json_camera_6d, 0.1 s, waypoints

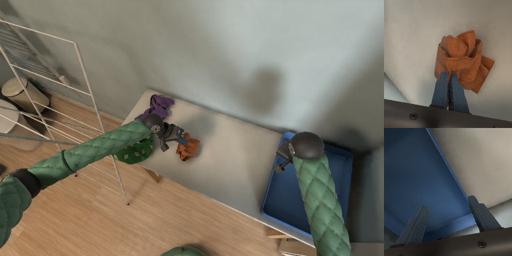R 372 129 774, 19 36 91, -74 -55 38, 66. L -38 69 970, 59 42 69, -79 15 59, 5. Base. Camera 953, -8 -48 -87
{"right": {"position": [0.372, 0.129, 0.774], "rotation": [-0.642, 0.750, -0.159, -0.742, -0.555, 0.377], "gripper": 0.066}, "left": {"position": [-0.038, 0.069, 0.970], "rotation": [-0.142, 0.895, -0.423, -0.792, 0.153, 0.590], "gripper": 0.005}, "base": [0.000, 0.000, 0.000]}

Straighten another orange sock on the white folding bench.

{"right": {"position": [0.373, 0.129, 0.774], "rotation": [-0.636, 0.756, -0.152, -0.745, -0.552, 0.374], "gripper": 0.066}, "left": {"position": [-0.052, 0.079, 0.999], "rotation": [-0.023, 0.881, -0.472, -0.704, 0.321, 0.634], "gripper": 0.000}, "base": [0.000, 0.000, 0.001]}
